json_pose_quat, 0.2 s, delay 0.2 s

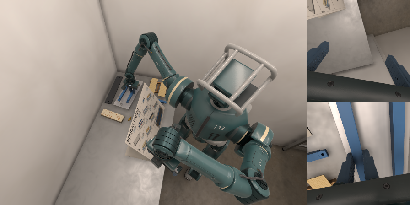R 82 -602 52, 0 0 -100, 37 -93 0, 17. L 415 -28 455, 0 0 -100, 0 100 0, 110. Base. Camera 549 47 1073, -41 -37 -83, -67 74 0
{"right": {"position": [0.082, -0.602, 0.052], "rotation": [0.000, 0.982, 0.187, 0.002], "gripper": 0.017}, "left": {"position": [0.415, -0.028, 0.455], "rotation": [0.000, 0.000, 1.000, 0.000], "gripper": 0.110}, "base": [0.000, 0.000, 0.000]}

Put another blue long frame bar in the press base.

{"right": {"position": [0.081, -0.603, 0.045], "gripper": 0.000}}
